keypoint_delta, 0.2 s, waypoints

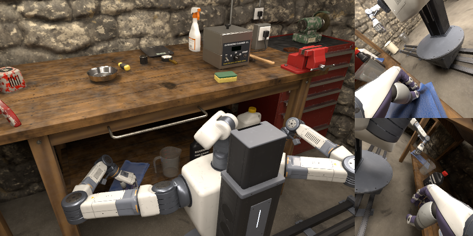R 454 856 1055, 1 100 1, -100 1 9, 30, tips 15 24 125, 21 70 126, 4 69 125, -13 70 121, -28 72 109. L -259 1019 983, 9 100 0, -100 9 2, 0, tips 15 -37 126, 21 -52 126, 4 -51 127, -13 -47 122, -28 -49 109. Base. Camera 1477, -1 50 87, 100 2 0

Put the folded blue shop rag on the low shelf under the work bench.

R500500500496501500504501499t500500500i500501500r500501500l500500500 L495480496494500500502500500t502474490i499514495m501508496r500500500l500499500 B500500499
